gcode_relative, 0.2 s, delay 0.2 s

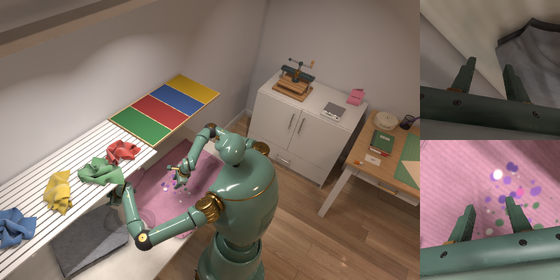R 423 115 895, 34 13 -93, 74 -65 18, 49. L 637 425 877, 58 18 -79, -65 69 -31, 44. Base. Camera -282 897 2302, 38 -60 -70, -80 -60 8

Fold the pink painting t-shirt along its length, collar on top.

T1 G91 G1 X21.0 Y-33.1 Z-3.8 A1.6 B-0.4 C-0.4 S50.0
T2 G91 G1 X10.6 Y-19.5 Z-0.8 A1.2 B0.5 C-0.9 S44.7
